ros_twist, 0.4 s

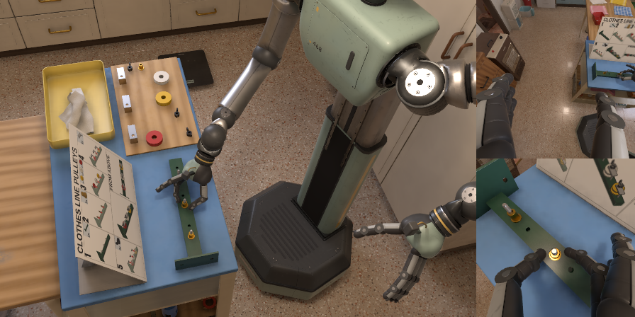R 543 -70 38, 60 25 -76, 43 -90 4, 29, tips 0 -25 145, 23 89 139, 0 22 147, -23 92 138. L 393 475 467, 72 -15 -68, -27 -96 -7, 126, tips 0 76 145, 23 -74 147, 0 -74 147, -23 -74 147. Base. Camera 912 602 1431, -36 -43 -83, -82 56 7

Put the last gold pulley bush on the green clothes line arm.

right_twist: {linear: {x: 0.000, y: 0.001, z: 0.041}, angular: {x: 0.00, y: 0.00, z: 0.00}}
right_gripper: {position: 0.031}
right_thumb: {thumb_x: 0.000, thumb_y: 0.001, thumb_z: 0.000}
right_index: {index_x: 0.000, index_y: 0.014, index_z: -0.011}
right_middle: {middle_x: 0.000, middle_y: 0.000, middle_z: 0.000}
right_ring: {ring_x: 0.000, ring_y: 0.017, ring_z: -0.015}
left_twist: {linear: {x: 0.000, y: 0.000, z: 0.000}, angular: {x: 0.00, y: 0.00, z: 0.00}}
left_gripper: {position: 0.126}
left_thumb: {thumb_x: 0.000, thumb_y: 0.000, thumb_z: 0.000}
left_index: {index_x: 0.000, index_y: 0.000, index_z: 0.000}
left_middle: {middle_x: 0.000, middle_y: 0.000, middle_z: 0.000}
left_ring: {ring_x: 0.000, ring_y: 0.000, ring_z: 0.000}
cmd_vel: {linear: {x: 0.000, y: 0.000}, angular: {z: 0.000}}
